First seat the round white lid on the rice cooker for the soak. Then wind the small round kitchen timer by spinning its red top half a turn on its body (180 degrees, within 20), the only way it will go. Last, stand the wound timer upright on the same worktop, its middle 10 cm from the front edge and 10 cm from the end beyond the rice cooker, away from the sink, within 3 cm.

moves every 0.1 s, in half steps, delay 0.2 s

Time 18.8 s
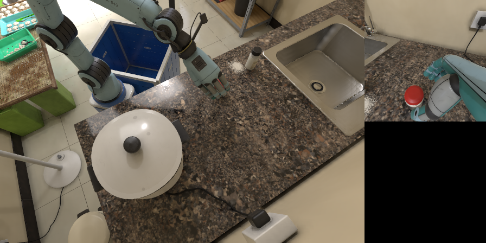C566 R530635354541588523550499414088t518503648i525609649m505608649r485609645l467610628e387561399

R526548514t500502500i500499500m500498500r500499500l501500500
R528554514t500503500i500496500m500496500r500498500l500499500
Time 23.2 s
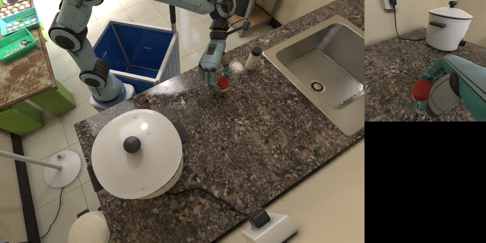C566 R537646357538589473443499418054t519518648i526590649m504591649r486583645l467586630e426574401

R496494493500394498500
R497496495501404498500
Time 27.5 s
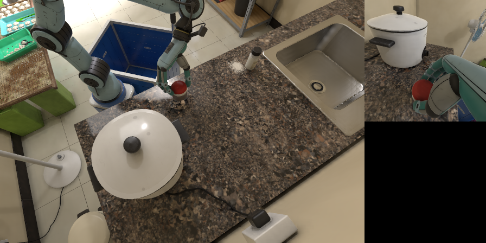C566 R487637344523588459412501452054t520519648i526590649m504590649r486583645l467586630e389568400

R362496466
R362498459
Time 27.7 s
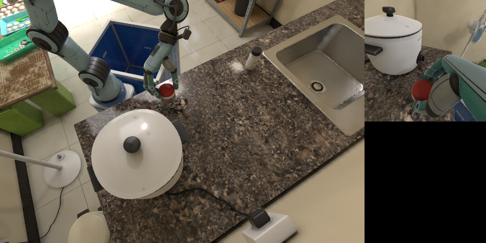C566 R475637341523588459412501452054t520519648i526590649m504590649r486583645l467586630e378568402

R363500455
R366502450
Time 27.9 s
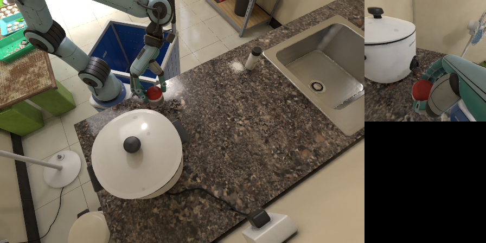C566 R463637338523588459412501452054t520519648i526590649m504590649r486583645l467586630e368569404

R369502445
R378500437
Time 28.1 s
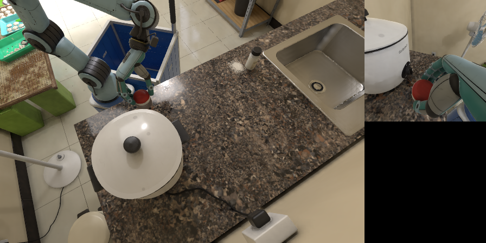C566 R452637334523588459412501452054t520519648i526590649m504590649r486583645l467586630e358570408

R384500428499502502500
R400502419
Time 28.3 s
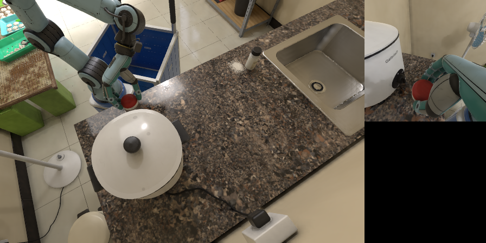C566 R441637329523589460412501452054t520519648i526590649m504590649r486583645l467586630e352572414

R418508415
R438520423
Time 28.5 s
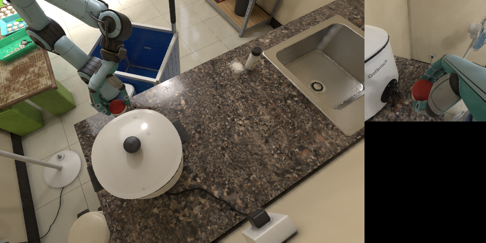C566 R431638323523589460412501452054t520519648i526590649m504590649r486583645l467586630e350573420

R453532435
R469542458
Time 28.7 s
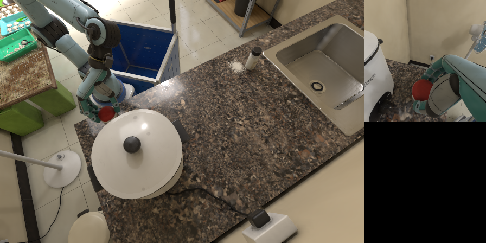C566 R425639315523589460412501452054t520519648i526590649m504590649r486583645l467586630e352574424

R483546473
R493540487
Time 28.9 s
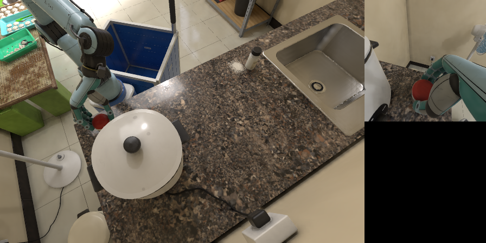C566 R421642310522589460412500452054t520519648i526590649m504590649r486583645l467586630e355574425

R497530495
R498518499
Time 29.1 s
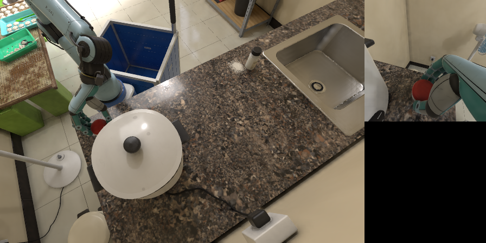C566 R419646308522589459412500452054t520519648i526590649m504590649r486583645l467586630e356574425

hold
hold
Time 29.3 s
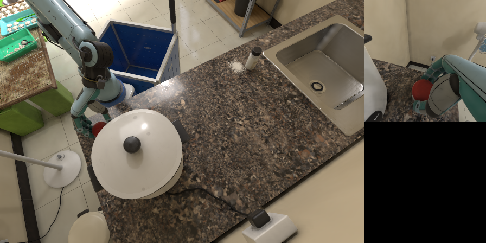C566 R419648308522589459412500452054t520519648i526590649m504590649r486583645l467586630e356574425

Rt502524496i499486498m501492498
Rt500508499i499495499m500497499
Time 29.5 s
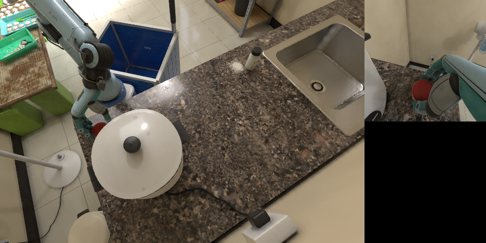C566 R419649308522588459412499452054t520518648i526590649m504590649r486583645l467586630e356574425

Rt500499500i500501500m500501500
Rr500501500l500501500
Rm500501500r500502500l500502500
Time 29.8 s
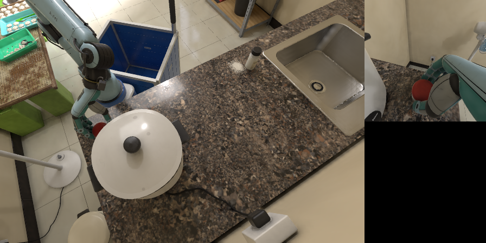C566 R419649308522589459412499452057t520516648i526592649m504591649r486583645l467586630e357574424

Rt499500500i500501500m500501500r500502500
Rt500498500i500503500m500503500r500504500l500504500
Rt499494500i500507500m500506500r500508500l500509500
Rt498495500i499506500m501506500r500511500l500511500
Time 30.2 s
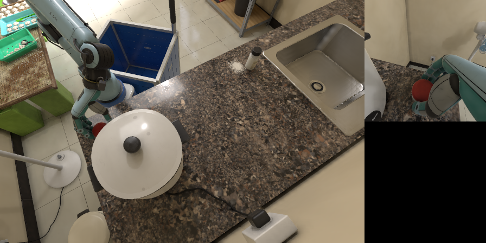C566 R419649308522589459412499452059t520516648i526593649m504592649r486585645l467588630e357574424

Rt498499500i499503500m501503500r500510500l501507500
R500498500m501501500l500505500
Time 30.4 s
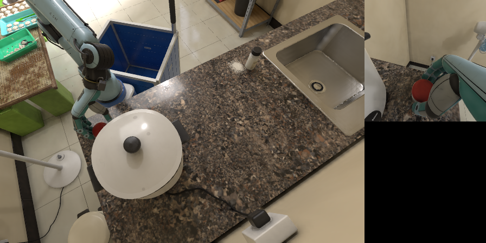C566 R419649308522589459412500452067t520512648i526597649m504596649r486591645l467594630e357574424

R497486505t500498500i500503500m500504500r500506500l501503500
R493472512t500499500i500501500m500502500r500502500l500503500
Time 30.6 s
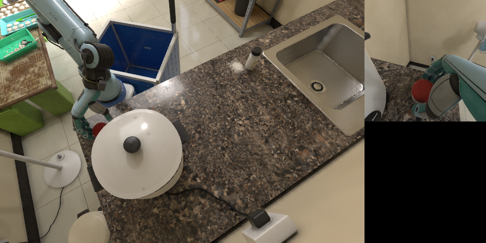C566 R419649308522589459412500452069t518511648i525599649m504598649r486596645l467598630e357574424

R487452522t500496500i500504500m500504500r500504500l500504500
R484438529t500494500i500506500m500506500r500507500l500507499
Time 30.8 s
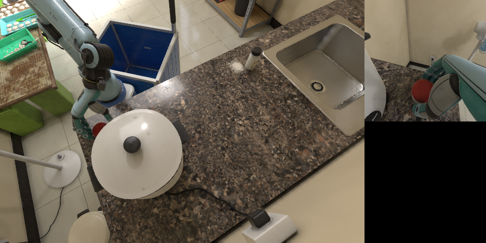C566 R419648308522588459412500452072t518511648i525600649m505600649r485601645l468601630e356574425

R480424538t500491500i500509500m500509500r500510500l500508498
R479416542t500491500i500509500m500509500r500509500l500508497
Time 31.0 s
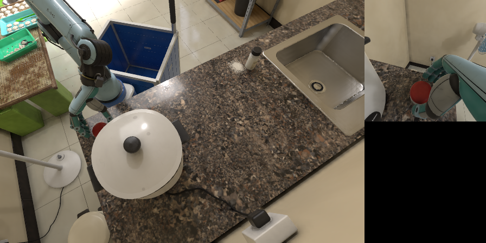C566 R418644310522588459412500452075t518509648i525602649m505602649r485602645l467605630e353575428

R479416540m500506500
R482422535
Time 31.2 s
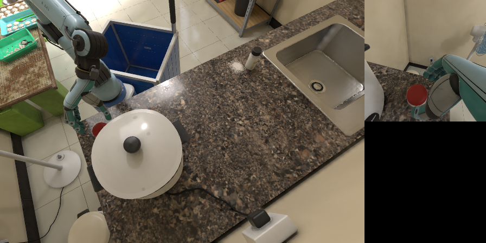C566 R416637313522588459412499452087t518503648i525608649m505608649r485609645l467610628e349575431

R484436529
R487448524
